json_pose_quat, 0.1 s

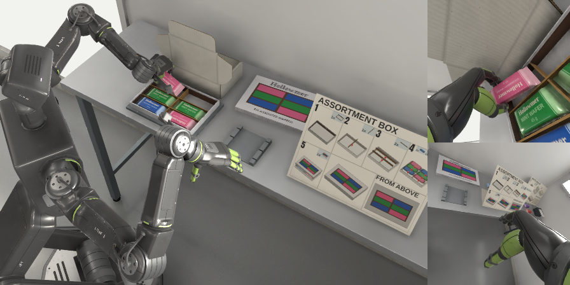R 408 -370 299, 0 0 -100, 100 0 0, 96, tips 15 -12 123, 21 106 124, 4 106 125, -13 107 122, -28 104 102. L 499 285 74, -1 47 -89, -89 -40 -20, 43, tips 16 -17 124, 24 -75 125, 7 -75 125, -10 -43 56, -22 -42 51. Base. Camera 100 -1076 1329, 26 59 -76, 90 -44 -3
{"right": {"position": [0.408, -0.370, 0.299], "rotation": [0.001, -0.707, -0.707, 0.000], "gripper": 0.096, "thumb": [0.015, -0.012, 0.123], "index": [0.021, 0.106, 0.124], "middle": [0.004, 0.106, 0.125], "ring": [-0.013, 0.107, 0.122], "little": [-0.028, 0.104, 0.102]}, "left": {"position": [0.499, 0.285, 0.074], "rotation": [0.200, -0.827, 0.508, 0.132], "gripper": 0.043, "thumb": [0.016, -0.017, 0.124], "index": [0.024, -0.075, 0.125], "middle": [0.007, -0.075, 0.125], "ring": [-0.010, -0.043, 0.056], "little": [-0.022, -0.042, 0.051]}, "base": [0.000, 0.000, 0.000]}

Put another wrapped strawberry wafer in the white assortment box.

{"right": {"rotation": [0.001, -0.707, -0.707, 0.001]}, "left": {"position": [0.501, 0.284, 0.060], "rotation": [0.198, -0.828, 0.509, 0.132], "gripper": 0.028, "thumb": [0.019, -0.049, 0.115], "index": [0.022, -0.059, 0.121], "middle": [0.006, -0.059, 0.120], "ring": [-0.011, -0.042, 0.056]}}
